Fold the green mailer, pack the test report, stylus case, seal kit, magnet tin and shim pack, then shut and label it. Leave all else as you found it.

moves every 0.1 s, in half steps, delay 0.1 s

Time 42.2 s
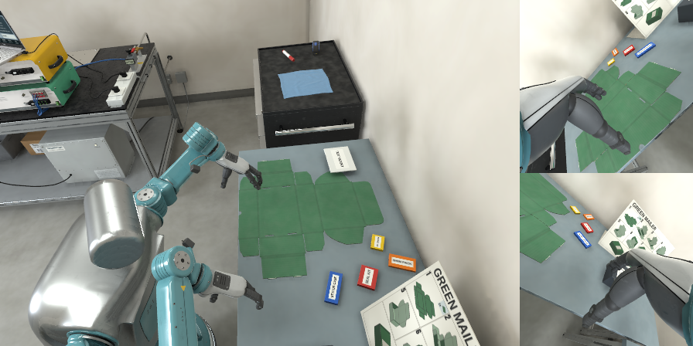C546 R473708334500600499600500493096t515488623i521606624m504606625e452687269 L471704429500600501400500507096t515512623i521394624m504394625e434704484

hold
R500498500 L500498500
R498490501e497492500 L497490500e497492500
R497480500e493484501 L497482500e494482500
R497472500e490476501 L497472500e493474498
R497468500e488472502 L500466500e493470498
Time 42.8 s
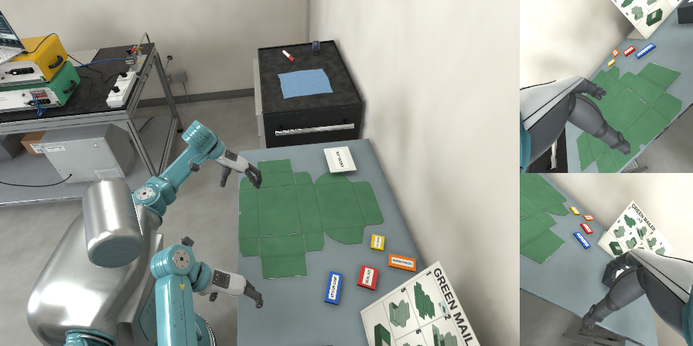C546 R473705334500600499600500493096t515488623i521606624m504606625e451686269 L471701429500600500400500507096t515512623i521394624m504394625e434702483

R500460500e487466503 L500458500e492462496
R498452501500500497500e485462504 L497452500499500498500e493458495
R498448501e487462506 L497448500e498458491
R500450500e487462506 L500452500e498460491
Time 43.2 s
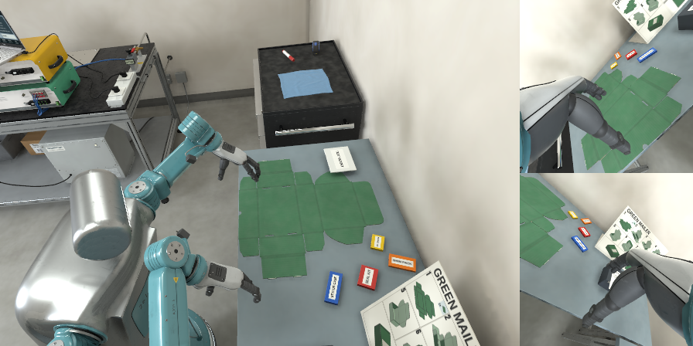C546 R472697334501600500600499493096t515488623i521606624m504606625e448678270 L471693429500600500400500507096t515512623i521394624m504394625e432694483

R500456500e486462502 L500456500e490458495
R500456500e486460502 L500458500502500499500e489456496
R500456500e486460502 L500456500e492458496
R500460500e487464503 L500460500e495462494
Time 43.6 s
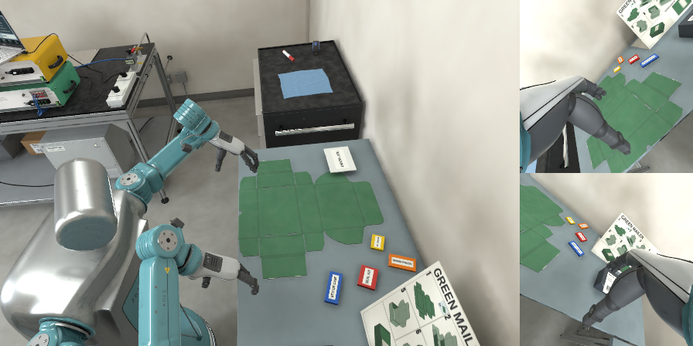C546 R472686334501600500600498493096t515488623i521606624m504606625e445670271 L471682429501600500400501507096t515512623i521394624m504394625e431685481

R500460500e487464503 L500460500e493460495
R500460500e487464503 L500458500e492460496
R499458498e487462503 L500458500e492458496
R500458500e488462502 L500458500e492460496
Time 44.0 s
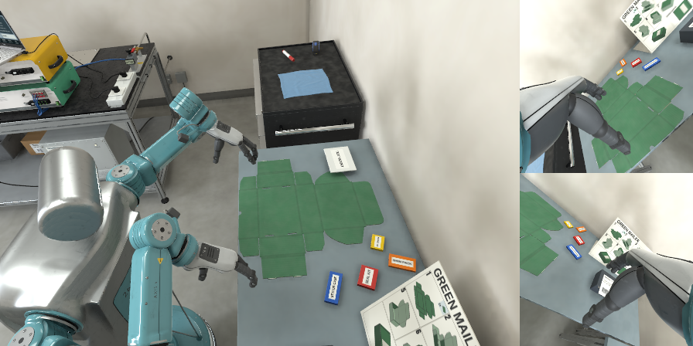C546 R472676334501600500600499493096t515488623i521606624m504606625e442660271 L471672429501600500400501507096t515512623i521394624m504394625e429675480

R502460499e488462502 L500460500e492460496
R500462500e488464502 L500460500e492460496
R500458500e488462502 L500458500e492458496
R500454500e488458505 L500454500500500500500e492454496
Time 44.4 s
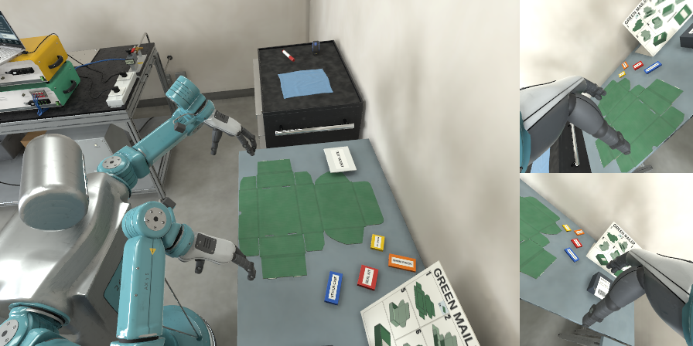C546 R472668334501600499600499493096t515488623i521606624m504606625e440652272 L471664429501600501400501507096t515512623i521394624m504394625e428666479

R500454500e488458505 L500454500e493454495
R500454500e490458503 L502454499e493454495
R503456500e490458503 L503456500e492456496
R503454500e491458505 L501454502e492454496
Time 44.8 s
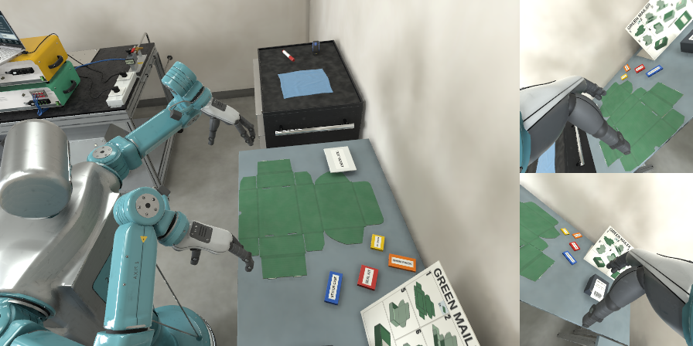C546 R472659334501600499600499493096t515488623i521606624m504606625e438645273 L471655429501600500400501507096t515512623i521394624m504394625e427659479

R500454500e491458505 L500454500e495456497
R500460500e493464504 L500460500e496460495
R500464500e494466505 L502464499e496464495
R500456500e494462505 L502458499e496458495
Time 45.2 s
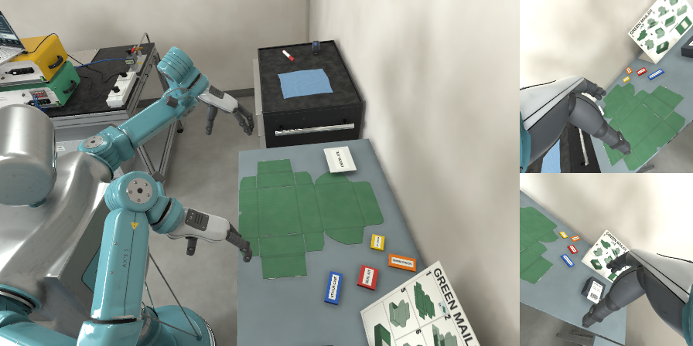C546 R472650334501600500600499492096t515488623i521606624m504606625e436637273 L471646429501600501400501507096t515512623i521394624m504394625e425650478

R500456500498500501500e494462505 L500456500e496458495
R502458499e494462505 L500456500e496458495
R502456499e494462505 L501456502e496456495
R501458502e495464504 L501458502e496456495
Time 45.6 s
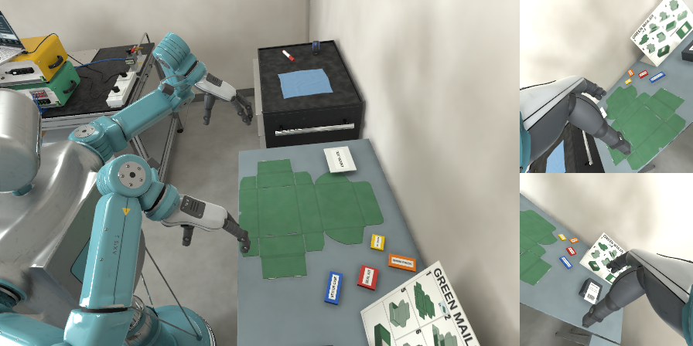C546 R472641334501600499600499492096t515488623i521606624m504606625e435629275 L471637429501600501400501507096t515512623i521394624m504394625e425641477

R501462502e495468504 L500462500e493460498
R500470500e496474501 L502470499e496466498
R502480499e498484501 L502480499500500500500e499476496
R502488499501500502500e501496504 L503488500
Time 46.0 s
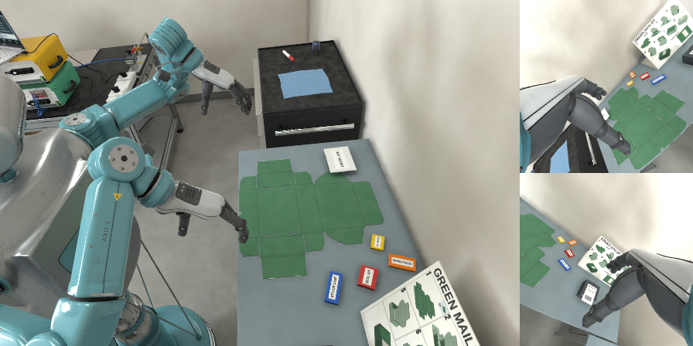C546 R473633334501600499600499493096t515488623i521606624m504606625e434622275 L471629429501600501400501507096t515512623i521394624m504394625e423633477

R501494502e502502506
hold
hold
hold
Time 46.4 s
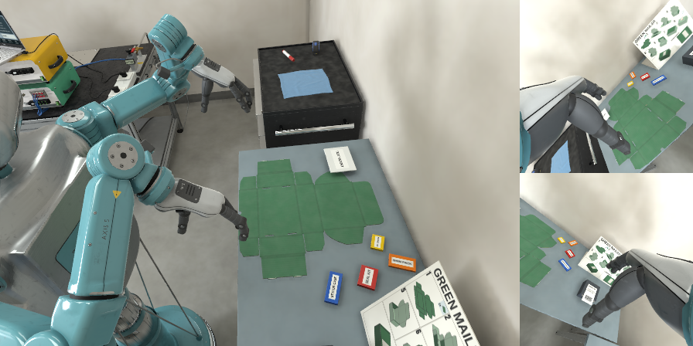C546 R473632334500600500600500493096t515488623i521606624m504606625e434622276 L472628429501600501400501507096t515512623i521394624m504394625e424632476

hold
B500501500
B500507502
B501518504
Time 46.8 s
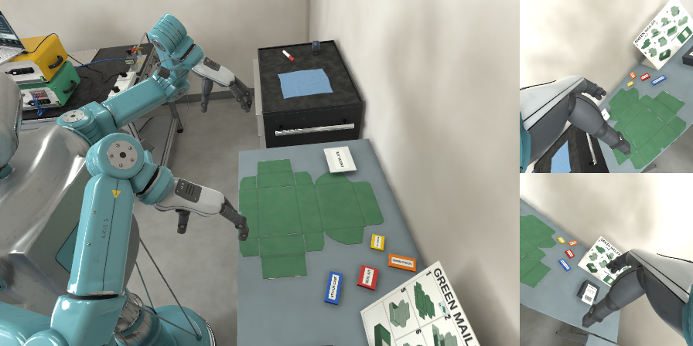C546 R473632334500600500600500493096t515488623i521606624m504606625e434622276 L472627429501600501400501507096t515512623i521394624m504394625e424632476

L500500506498500501500 B502530507
L501502510 B503540510
B503549512
B503556513
